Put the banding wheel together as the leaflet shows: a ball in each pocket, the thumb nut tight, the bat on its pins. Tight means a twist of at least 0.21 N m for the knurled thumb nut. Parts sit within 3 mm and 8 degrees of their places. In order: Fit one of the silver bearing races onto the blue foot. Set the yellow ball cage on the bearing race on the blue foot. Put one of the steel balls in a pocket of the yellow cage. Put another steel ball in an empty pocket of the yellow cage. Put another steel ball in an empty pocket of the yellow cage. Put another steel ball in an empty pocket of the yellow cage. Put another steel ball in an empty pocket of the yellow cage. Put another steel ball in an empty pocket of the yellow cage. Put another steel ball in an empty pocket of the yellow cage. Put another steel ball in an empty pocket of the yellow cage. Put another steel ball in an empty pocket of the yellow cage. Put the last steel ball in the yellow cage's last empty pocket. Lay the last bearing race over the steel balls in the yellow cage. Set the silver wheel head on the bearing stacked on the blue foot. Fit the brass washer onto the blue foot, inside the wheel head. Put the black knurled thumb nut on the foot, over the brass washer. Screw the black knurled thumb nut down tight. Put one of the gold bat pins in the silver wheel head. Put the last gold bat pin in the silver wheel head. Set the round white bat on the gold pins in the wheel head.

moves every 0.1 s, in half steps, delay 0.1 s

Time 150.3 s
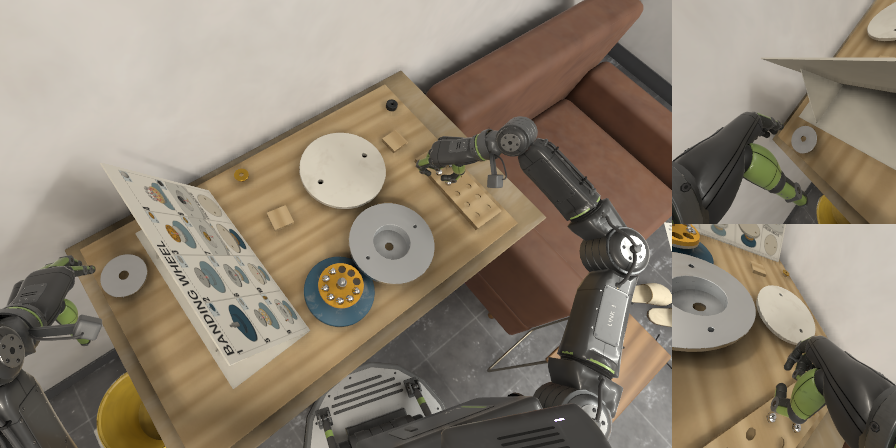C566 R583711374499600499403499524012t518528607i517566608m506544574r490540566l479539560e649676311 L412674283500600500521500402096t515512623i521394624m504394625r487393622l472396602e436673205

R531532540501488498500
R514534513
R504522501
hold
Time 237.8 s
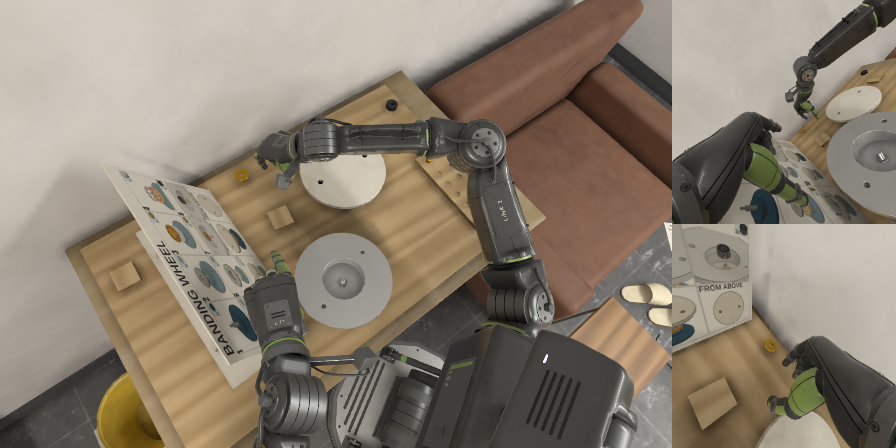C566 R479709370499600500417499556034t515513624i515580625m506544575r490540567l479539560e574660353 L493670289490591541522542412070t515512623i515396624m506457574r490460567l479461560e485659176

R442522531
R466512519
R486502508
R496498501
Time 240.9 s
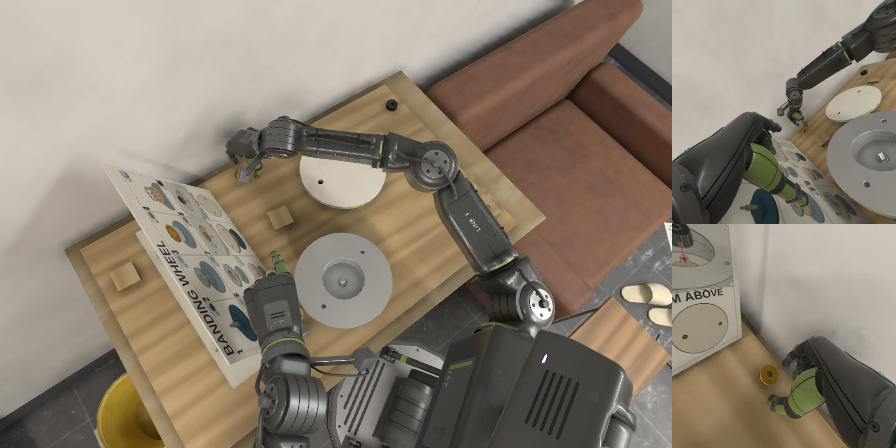C566 R465716376498600502418497557032t515515624i515579625m506544574r490540566l478539560e562666349 L493670288490591541522542412070t515512623i515396624m506457574r490460567l479461560e485659176

R497506495
R497506495
R497506495
R497506495
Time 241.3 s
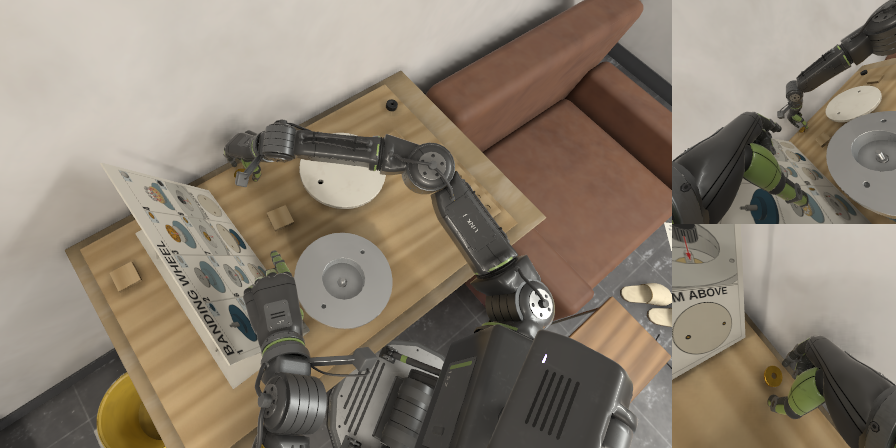C566 R463719375498600502418497557032t515515624i515579625m506544574r490540566l478539560e561667348 L493670288490591541522542412070t515512623i515396624m506457574r490460567l479461560e485659176

R497506495
R495506495
R494506493
R496506493
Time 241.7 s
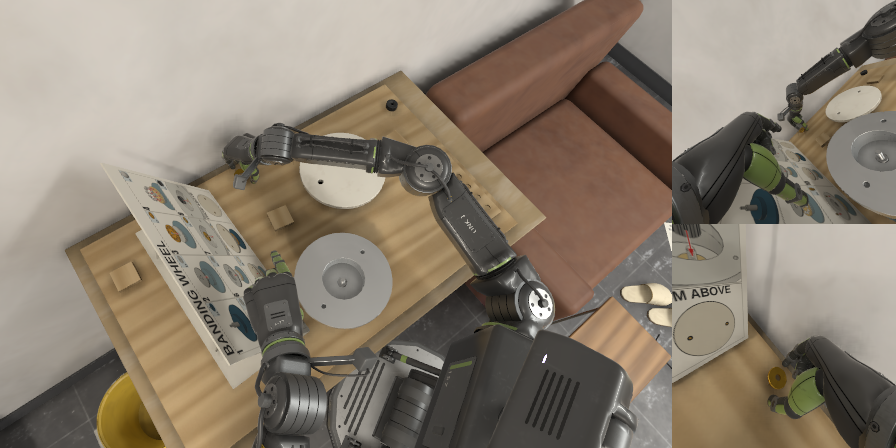C566 R462720374498600502418497557032t515515624i515579625m506544574r490540566l478539560e559668347 L493670288490591541522542412070t515512623i515396624m506457574r490460567l479461560e485659176

R499504496
R500502498
R501502498
R501502498
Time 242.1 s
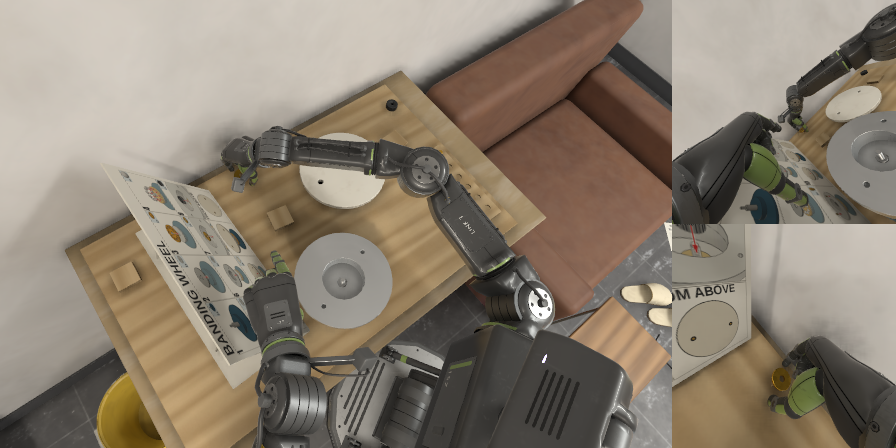C566 R461722373498600502418497557032t515515624i515579625m506544574r490540566l478539560e559669347 L493670288490591541522542412070t515512623i515396624m506457574r490460567l479461560e485659176

R502502500
R502502500
R502504500
R502498500
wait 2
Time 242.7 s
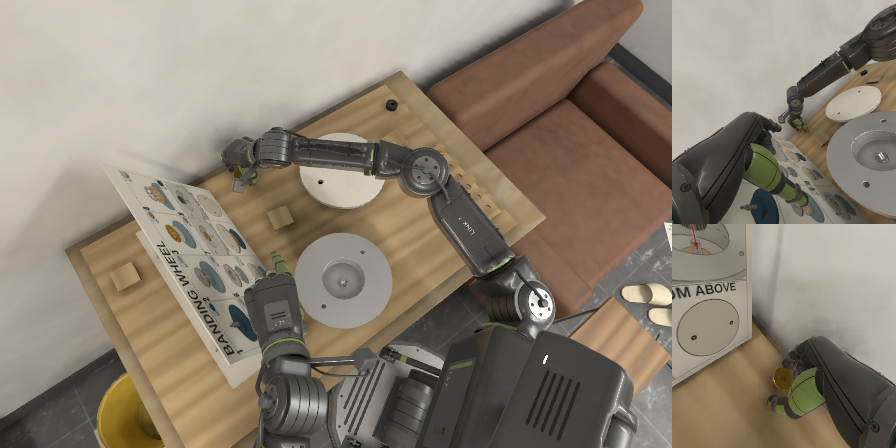C566 R461722373498600501418497557032t515515624i515579625m506544574r490540566l478539560e559669347 L493670288490591541522542412070t515512623i515396624m506457574r490460567l479461560e485659176

hold
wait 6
R501494498t500503500i500498500
R503492497t500507500i500493500m500500498r500500499l500500499
R503490497500500500500t500512499i501489499m500500497r500500497l501500497
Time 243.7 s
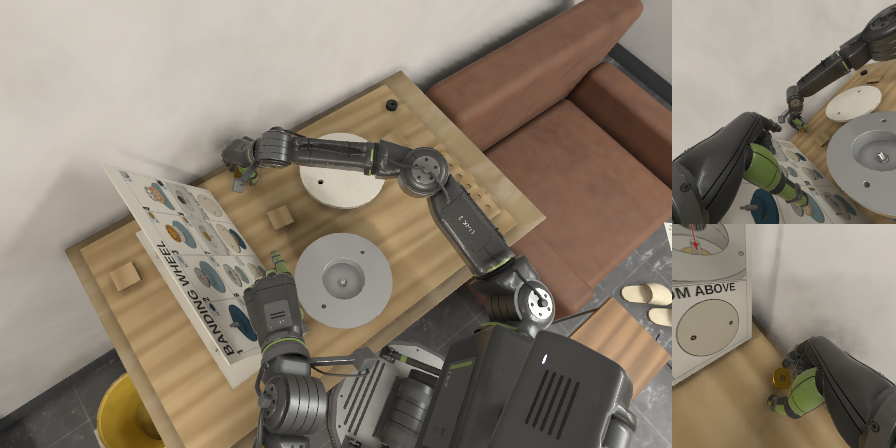C566 R462721373498600502418497557026t515519624i515575625m506544573r490540566l478539559e559669347 L493670288490591541522542412070t515512623i515396624m506457574r490460567l479461560e485659176

R502490500t500499500i500501500m500500501r499500500l501500500
Rm500500502r500500501l500500501
hold
hold
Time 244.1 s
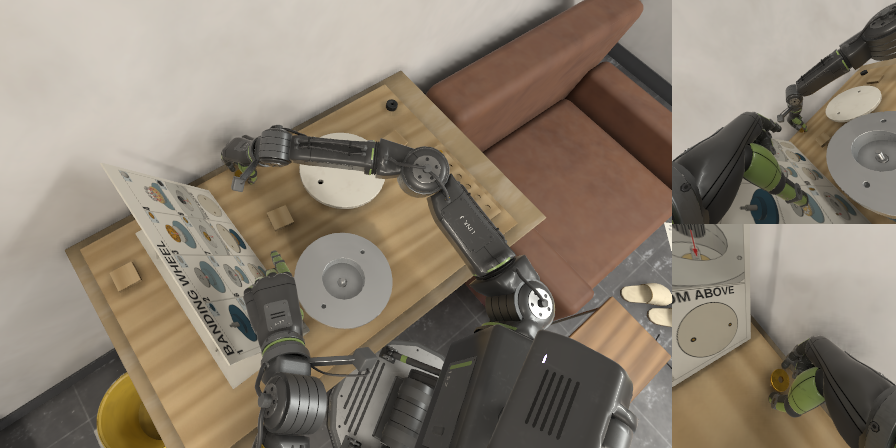C566 R462721374498600501418497557029t515517624i515577625m506544574r490540566l478539559e559669347 L493670288490591541522542412070t515512623i515396624m506457574r490460567l479461560e485659176

Rt500506500i500495500
Rt500506500i500495500
Rt500506500i500495500
Rt500504500i500495500
Rt500504500i500495500
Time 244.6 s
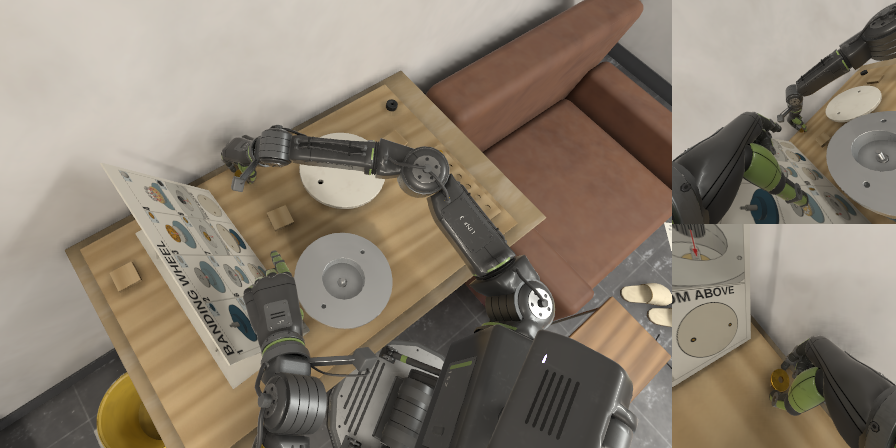C566 R462721374498600501418497557020t515523624i515572625m506544574r490540566l478539559e559669347 L493670288490591541522542412070t515512623i515396624m506457574r490460567l479461560e485659176

Rt500499500i500499500
Rt500504499i500496499m500500499
Rt500508498i501492498m500500497r500500497l501501498
Rt501512497i501489497
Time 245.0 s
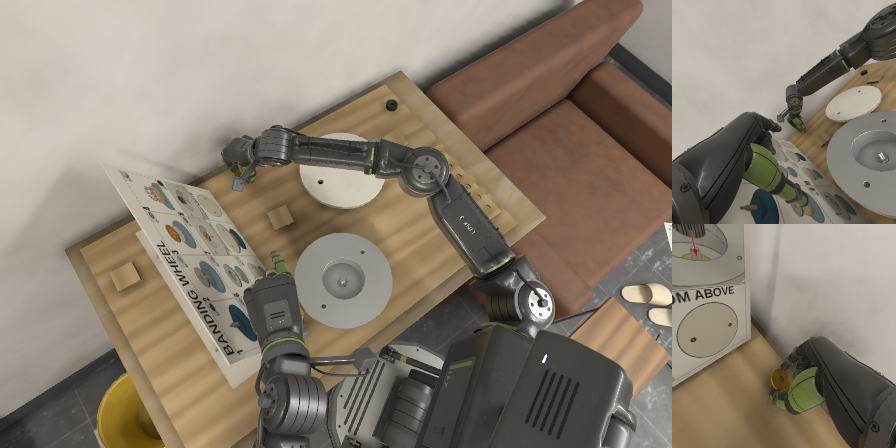C566 R462721374498600501418497557019t515523624i515571625m506544574r490540566l478539559e559669347 L493670288490591541522542412070t515512623i515396624m506457574r490460567l479461560e485659176

Ri501490498m500500497r500500497l501500497
Ri501489498m500500497r500500497l500500498
Rm500500497r500500497l500500498
Rt500510498m500500497r500500497l500500498
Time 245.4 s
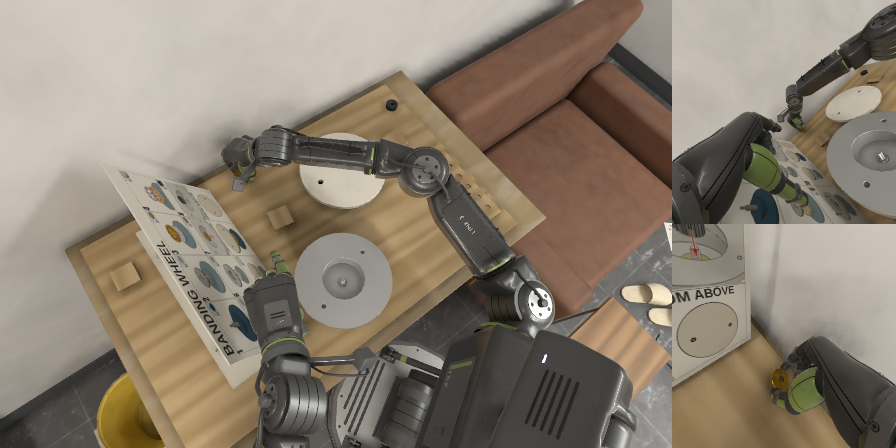C566 R462721374498600501418497557017t516525624i515570625m506544569r490540561l479540556e559669347 L493670288490591541522542412070t515512623i515396624m506457574r490460567l479461560e485659176

Rm500500497r500500497l500501498
hold
Rm500500497r500501498l500501498
hold
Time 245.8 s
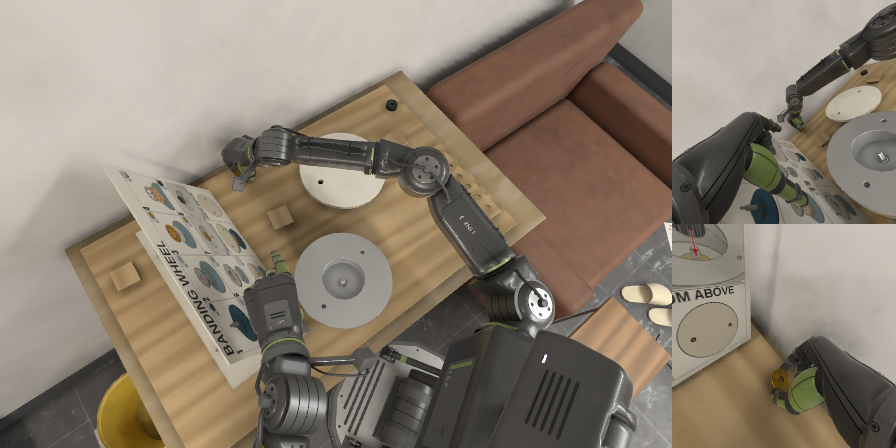C566 R462721374498600501418497557017t515525624i515570625m506544566r491540558l479541553e559669347 L493670288490591541522542412070t515512623i515396624m506457574r490460567l479461560e485659176

hold
Rm500501498r499501499l500501498
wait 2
Rr500501499
R503488497
R503476497
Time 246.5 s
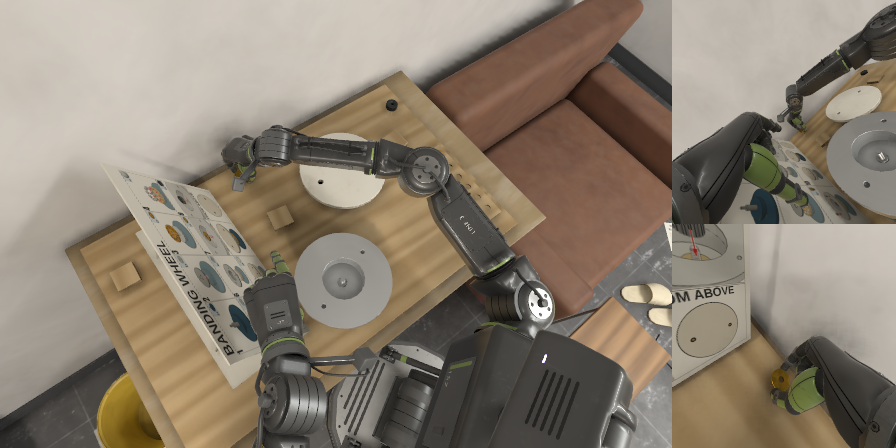C566 R462720374498600501418498557018t515525624i515570625m506545563r490542556l478542551e559668347 L493670288490591541522542412070t515512623i515396624m506457574r490460567l479461560e485659176

R514464484500494500500
R534458462500484500500
R554452438500474500500
R572448419500466500500e581464533
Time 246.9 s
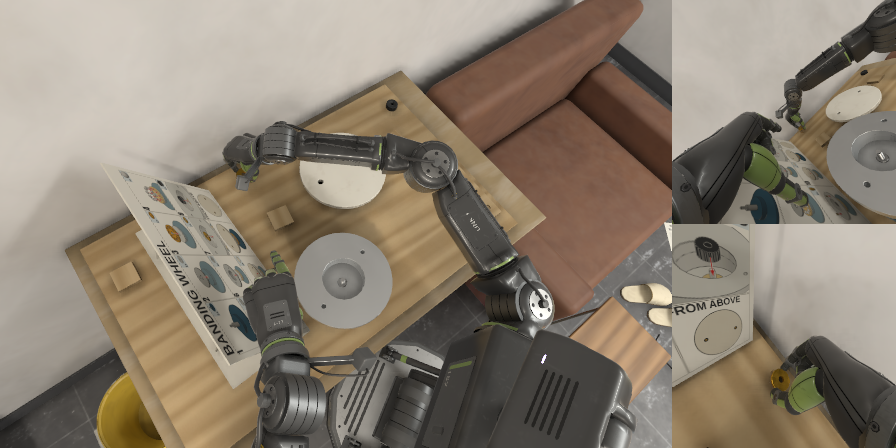C566 R468712366498600501412497547018t515525624i515570625m506545563r490542556l478542551e568663351 L493670288490591541522542412070t515512623i515396624m506457574r490460567l479461560e485659176

R582448409500460500500e584468530
R583450406500458498500e579480525
R583450404500458498500e571488519
R583450404500458498500e564492515
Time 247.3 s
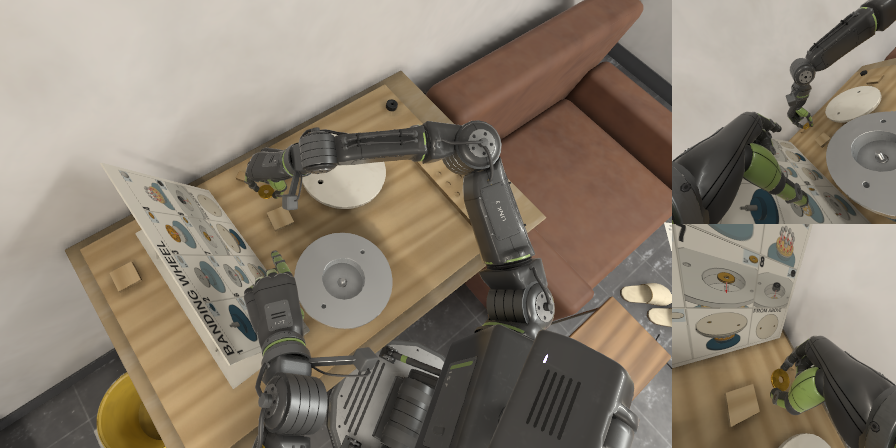C566 R484702348497600501403497523018t515525624i515569625m506545563r490542556l478542551e586657357 L493670288490591541522542412070t515512623i515396624m506457574r490460567l479461560e485659176

R583450404500458498500e556494510
R585450404500458498500e550494508
R585450404498458499500e542494504
R583450404498458499500e535494501
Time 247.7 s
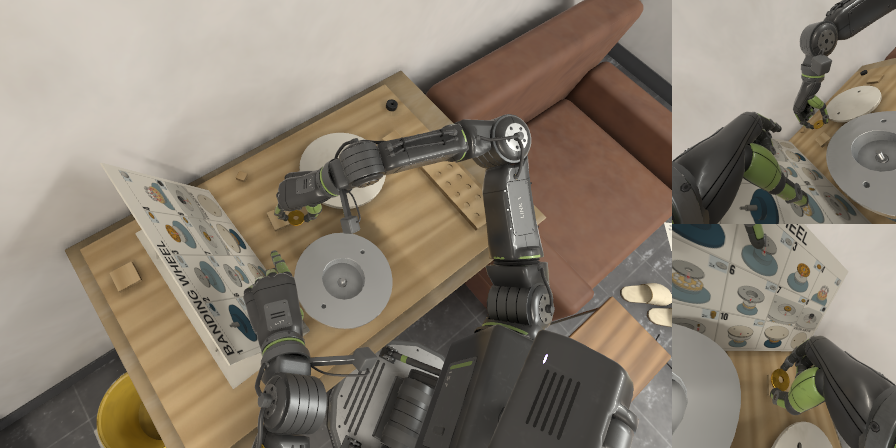C566 R504690325496600500401496487018t515525624i515569625m506545563r490542556l478542551e598656359 L493670289490591541522542412070t515512623i515396624m506457574r490460567l479461560e485659176

R577458408500460498500e527494499
R573466415500462498500e518494499
R559490431500472498500e515500500
R538524455500486498500e509510504
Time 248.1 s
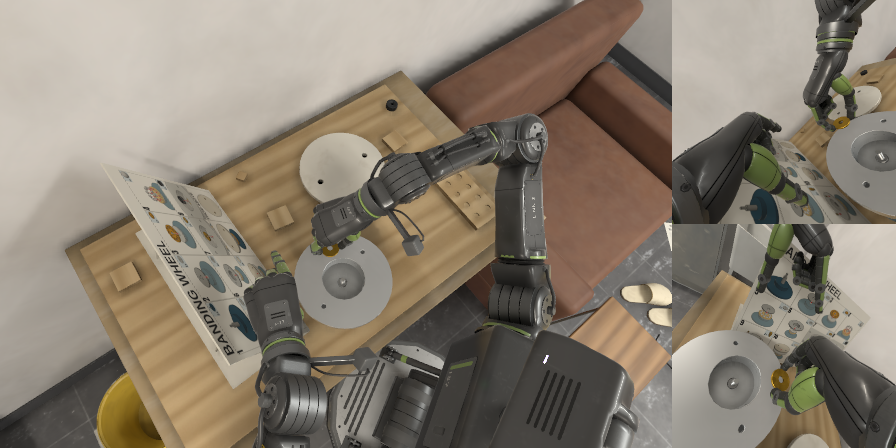C566 R518683309496600500407497464018t515525624i515569625m506545563r490542556l478542551e603655359 L493670288490591541522542412070t515512623i515396624m506457574r490460567l479461560e485659176

R519542477498494499500e506516507
R508538490498498499500
R503524497
hold
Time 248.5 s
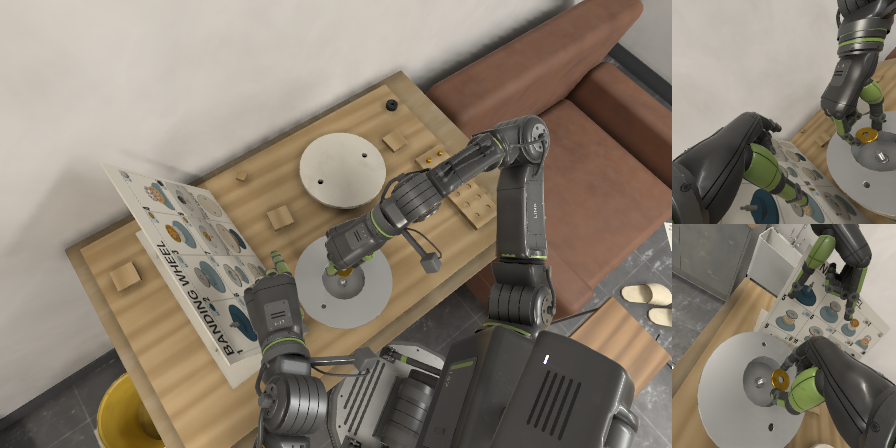C566 R522692305497600499408497460018t515525624i515569625m506545563r490542556l478542551e604658360 L493670289490591541522542412070t515512623i515396624m506457574r490460567l479461560e485659176

R501500498
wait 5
R500498498
hold
hold
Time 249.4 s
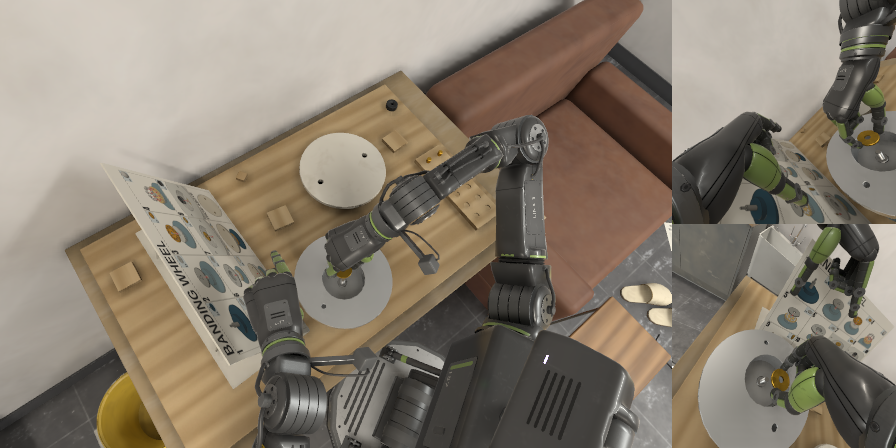C566 R521692305498600499408497460018t515525624i515569625m506545563r490542556l478542551e604658360 L493670289490591541522542412070t515512623i515396624m506457574r490460567l479461560e485659176

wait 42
R504506491
R506516482
R506520482
R505522488
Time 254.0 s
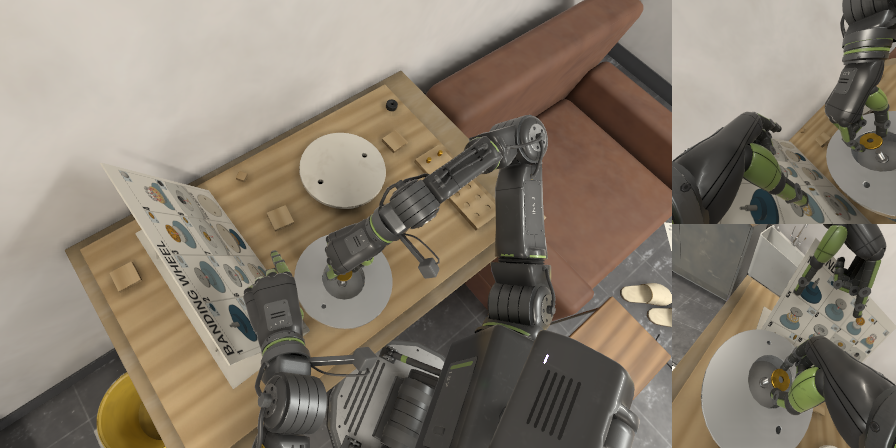C566 R522695302497600499408497460018t515525624i515569625m506545563r490542556l478542551e604658360 L493670289490591541522542412070t515512623i515396624m506457574r490460567l479461560e485659176

R503520495
R501516498
hold
R501500498
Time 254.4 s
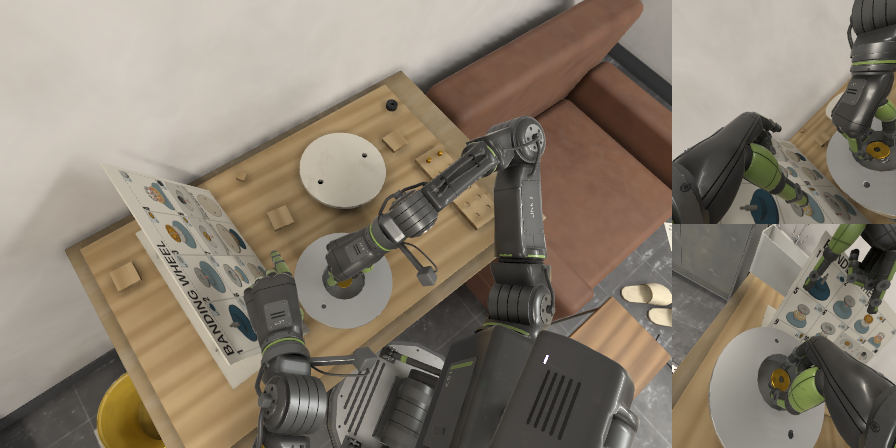C566 R522699302498600499408497460018t515525624i515569625m506545563r490542556l478542551e603660361 L493670289490591541522542412070t515512623i515396624m506457574r490460567l479461560e485659176

hold
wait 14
R500500498
R500502498
R500502500t499510498r500501500
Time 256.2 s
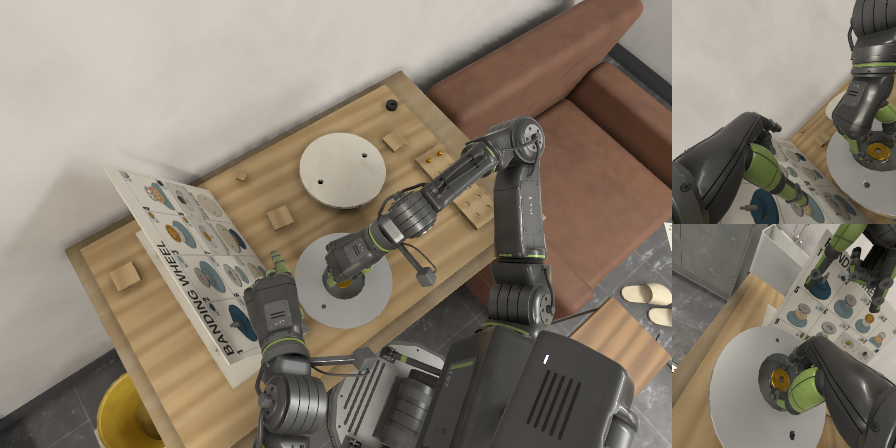C566 R522700302498600499408497460016t515526624i515568625m506545563r490542556l478542551e603660361 L493670289490591541522542412070t515512623i515396624m506457574r490460567l479461560e485659176

R502502500t499510498i501489497
R501502498
R501502498
R501504498
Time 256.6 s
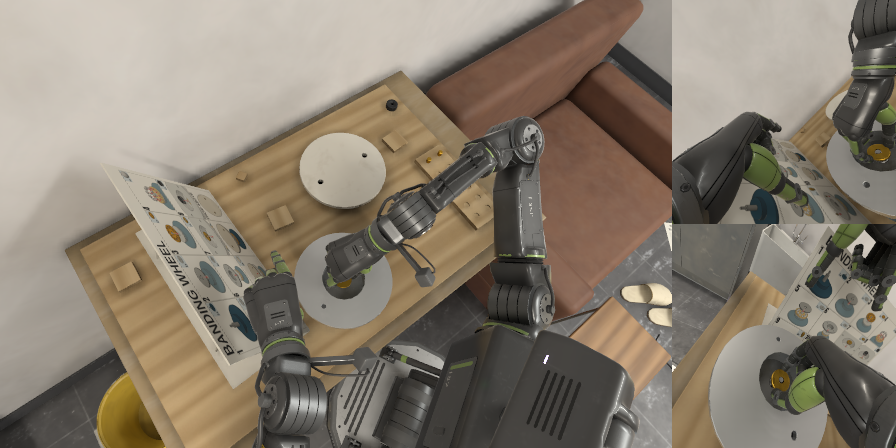C566 R522701302498600499408497460017t514524624i515569625m506545563r490543556l478542551e603660361 L493670288490591541522542412070t515512623i515396624m506457574r490460567l479461560e485659176

hold
Rt501511498i502490498
hold
hold
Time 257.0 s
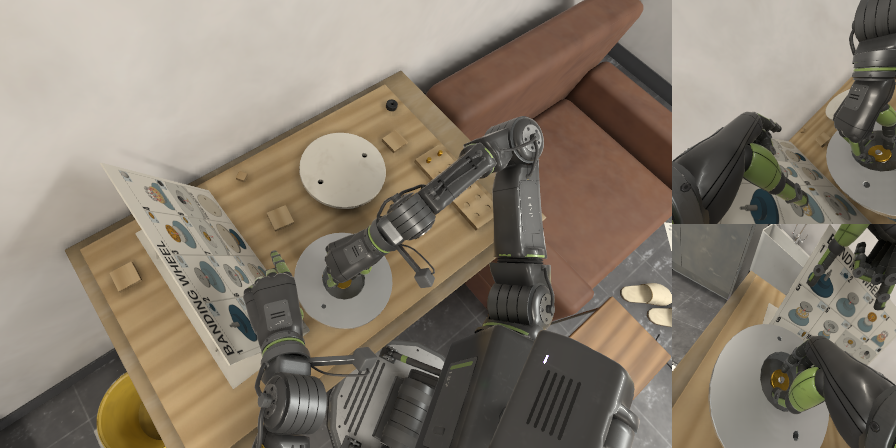C566 R522701302498600499408497460009t514528624i516560623m506545563r490543556l478542551e603661361 L493670289490591541522542412070t515512623i515396624m506457574r490460567l479461560e485659176

Rt502510498i500496499
Rt502510498i500496499
hold
Rt501511497
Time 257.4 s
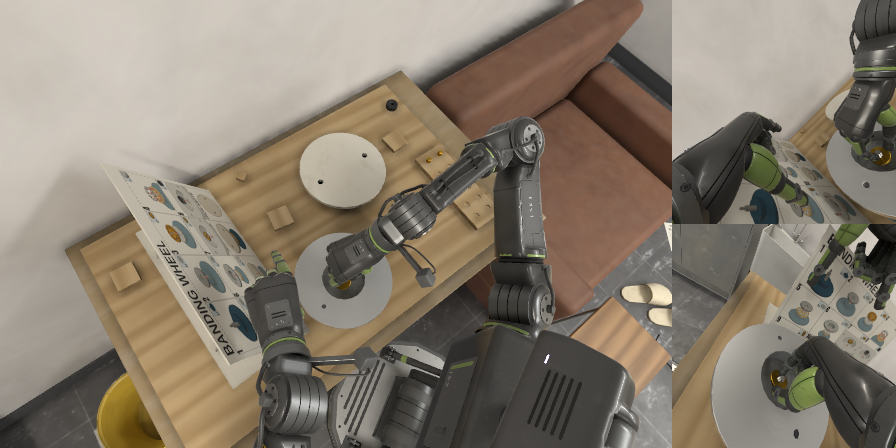C566 R523701302498600499408497460009t515528624i516559623m506545563r490543556l478542551e603661361 L493670289490591541522542412070t515512623i515396624m506457574r490460567l479461560e485659176

Rt500511497
hold
Ri501495499
hold
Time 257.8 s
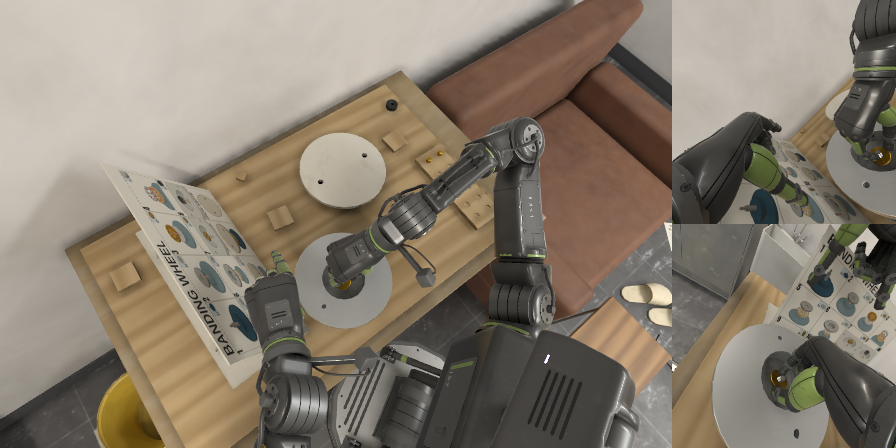C566 R523701302498600499408497460008t515529624i516559624m506545563r490543556l478542551e603661361 L493670289490591541522542412070t515512623i515396624m506457574r490460567l479461560e485659176

hold
hold
Rt500511497
hold
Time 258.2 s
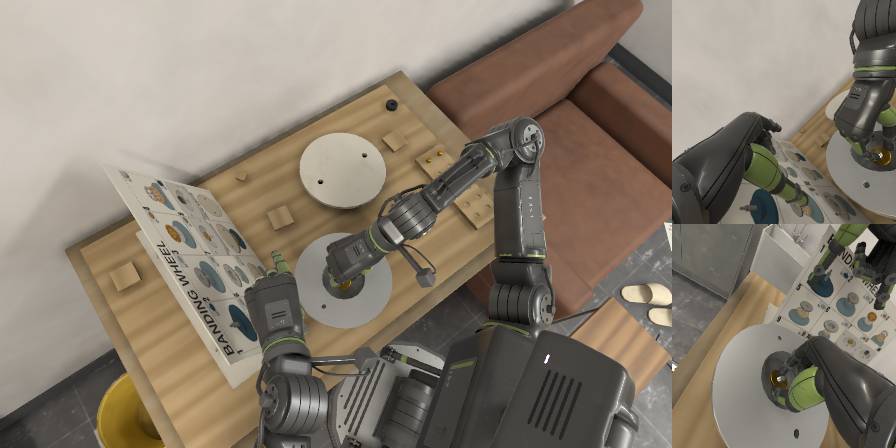C566 R523701302498600499408497460008t515529624i516559624m506545563r490543556l478542551e603661361 L493670289490591541522542412070t515512623i515396624m506457574r490460567l479461560e485659176

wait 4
Rt499511497
hold
hold
hold
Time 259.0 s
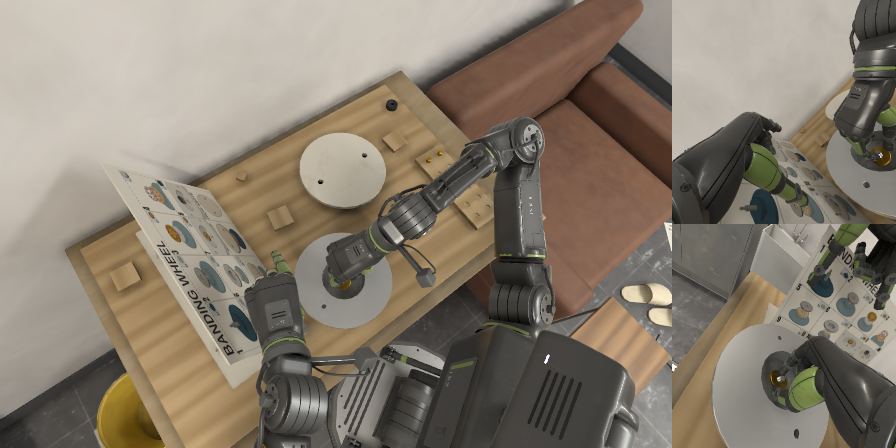C566 R523701302498600499408497460008t514529624i516559624m506545563r490543556l478542551e603661361 L493670289490591541522542412070t515512623i515396624m506457574r490460567l479461560e485659176

hold
R500498498
hold
hold
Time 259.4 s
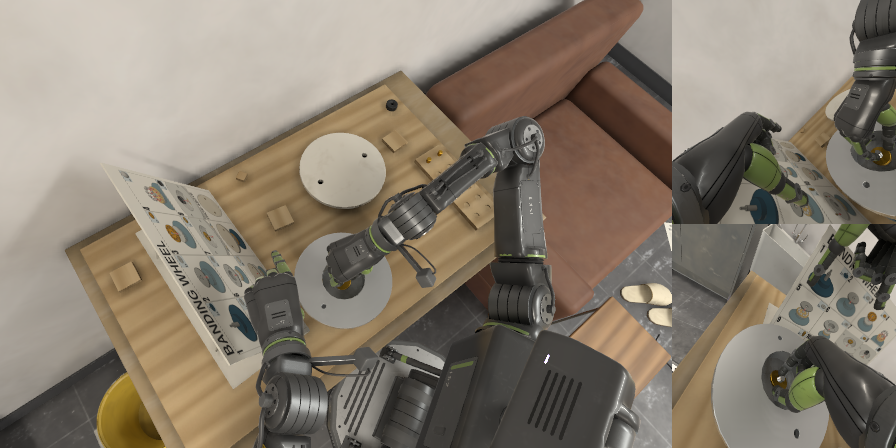C566 R523701302498600499408497460008t514529624i516559624m506545563r490543556l478542551e604661361 L493670289490591541522542412070t515512623i515396624m506457574r490460567l479461560e485659176

Rt500510498
Rt501509498
Rt500505499i500497499
Rt500494501i500501500
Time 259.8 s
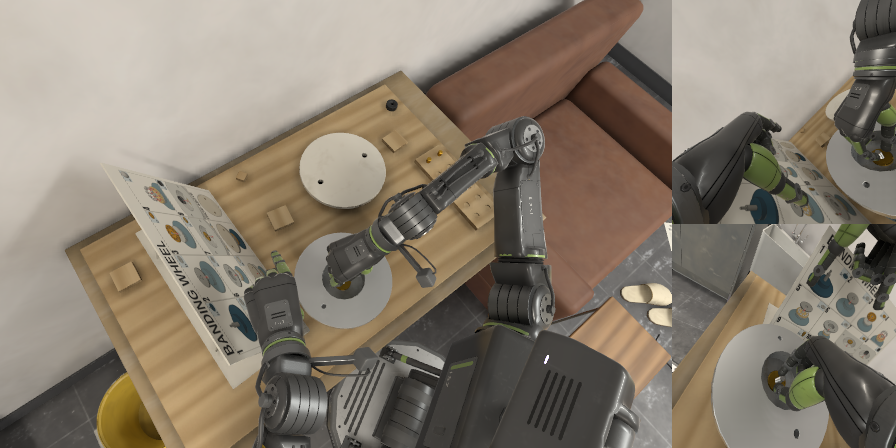C566 R522701302498600499408497460000t514537622i517558624m506545563r490543556l478542551e603661361 L493670288490591541522542412070t515512623i515396624m506457574r490460567l479461560e485659176

Rt500491501i500503500
Rt500491501i500505501
Rt500489501i500511501m500500502r500499502l500499501
Rt500491501i499511501m500499505r500498503l500498504
